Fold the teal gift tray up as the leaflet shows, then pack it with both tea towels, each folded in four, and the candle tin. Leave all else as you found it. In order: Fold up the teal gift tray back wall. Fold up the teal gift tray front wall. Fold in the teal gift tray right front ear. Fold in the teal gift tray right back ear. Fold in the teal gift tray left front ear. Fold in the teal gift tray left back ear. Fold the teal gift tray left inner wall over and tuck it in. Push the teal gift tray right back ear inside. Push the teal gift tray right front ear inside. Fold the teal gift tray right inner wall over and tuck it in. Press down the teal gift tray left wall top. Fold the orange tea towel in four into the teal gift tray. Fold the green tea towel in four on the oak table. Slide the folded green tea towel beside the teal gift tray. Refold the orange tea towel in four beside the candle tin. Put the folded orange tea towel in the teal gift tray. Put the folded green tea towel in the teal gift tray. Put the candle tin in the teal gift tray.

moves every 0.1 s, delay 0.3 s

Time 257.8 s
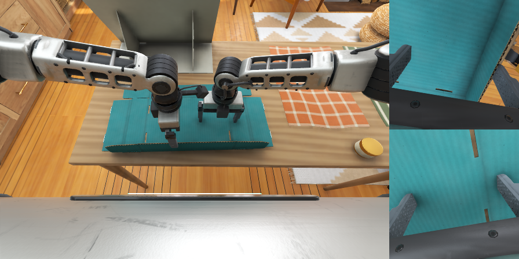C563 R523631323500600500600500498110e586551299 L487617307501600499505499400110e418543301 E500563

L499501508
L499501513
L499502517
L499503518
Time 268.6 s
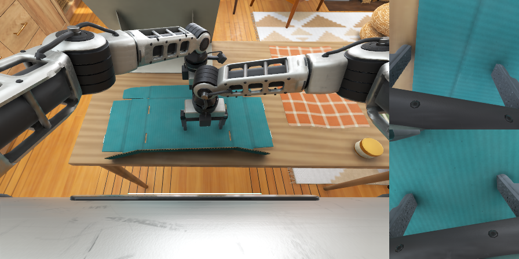C563 R510631315500600500600500504110e576553301 L504629351500600495504495400110e457550304 E500563

R500514499
R500516499 L500502501
R500517499
R500519499 L500503501
L500503501
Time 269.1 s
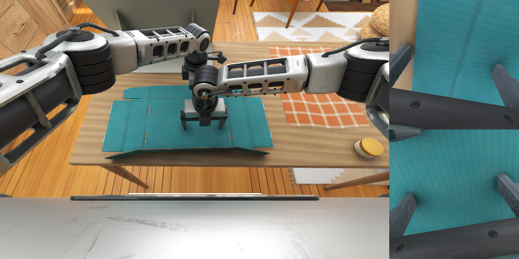C563 R510631316500600500600500504110e576553301 L503630351500600495504495400110e457551304 E500563

L500504502
hold
L499503501
L499502502
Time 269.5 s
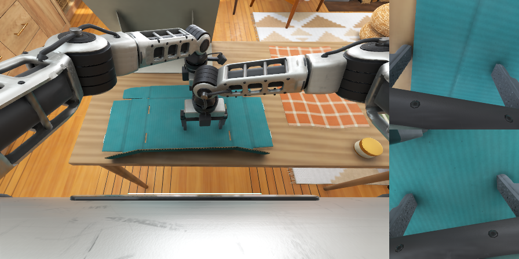C563 R509631316500600500600500504110e576553302 L504630351500600495504495400110e457551304 E500563

hold
hold
hold
hold
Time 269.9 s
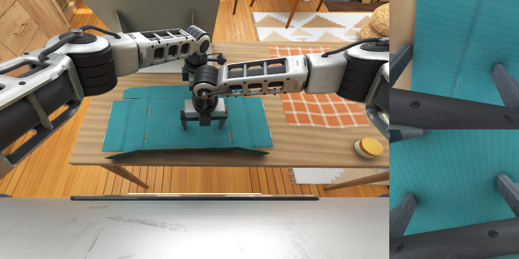C563 R509631316500600500600500504110e576553302 L504631351500600496504496400110e458551304 E500563

hold
L499502501499500500497
L499503502
L500503501499500500497
hold
L500503501499500500497
hold
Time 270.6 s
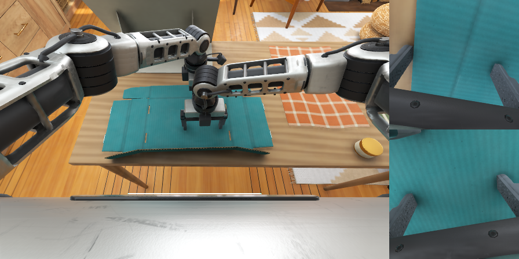C563 R510631316500600500600500504110e576553302 L503631351500600495504495400106e458551304 E500563

L500503500499500500497
hold
L500502498499500500497
hold
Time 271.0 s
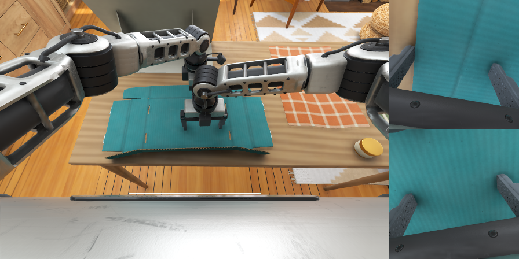C563 R509631316500600500600500504110e576553302 L503631351500600496504496400101e458551304 E500563

L500502498498500500497
hold
L501502497498500500497
hold
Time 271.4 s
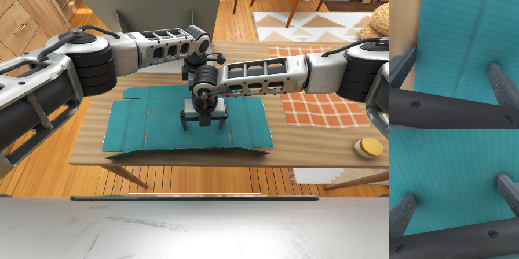C563 R509631316500600500600500504110e576553301 L503631352500600497504497400096e457551304 E500563

L501503496498500500497
hold
L501502495497500500497
hold
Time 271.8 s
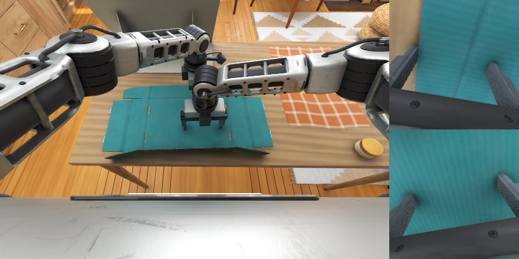C563 R509631316500600499600500504110e576553301 L503631352500600497504497400093e458551304 E500563

hold
hold
hold
hold
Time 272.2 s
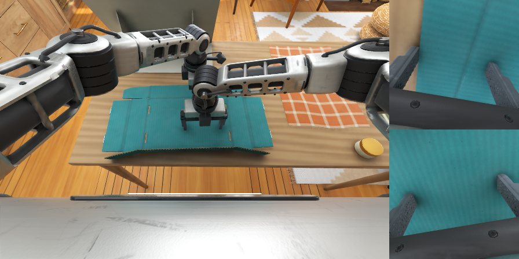C563 R509631315500600499600500504110e576553301 L503631352500600497504497400090e458551303 E500563

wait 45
L501503494
hold
L501503493
L501502492
L501501492
L501500492
L501500492
L501499492
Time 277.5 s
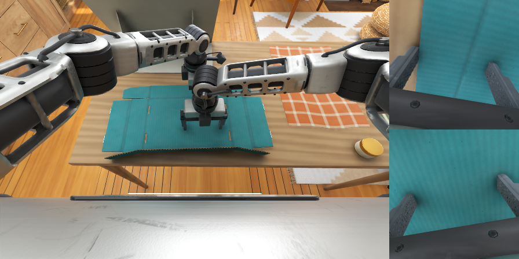C563 R509631315500600499600500504110e576553301 L503631352500600498504498400091e457551304 E500563

L501499492
L501499492
L502498492
L502497492
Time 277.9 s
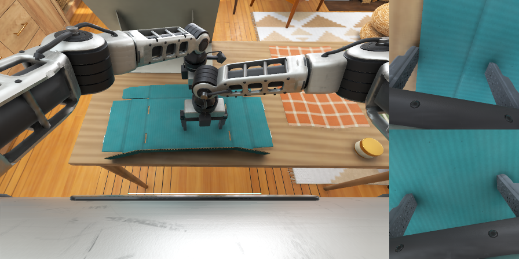C563 R509631315500600499600500504110e576553301 L503629352500600498504498400091e456550304 E500563

L502497492
L502497492
L502496491
L502496491
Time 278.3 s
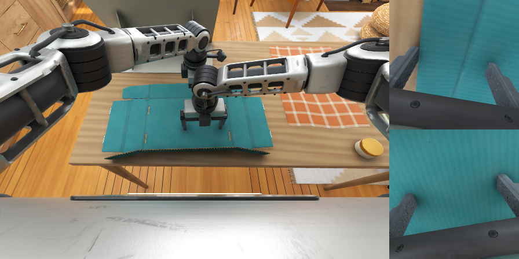C563 R509631315500600499600500504110e576553301 L503628352500600498504498400091e455550304 E500563

L502497491
L502498491
L502498491
L502498491
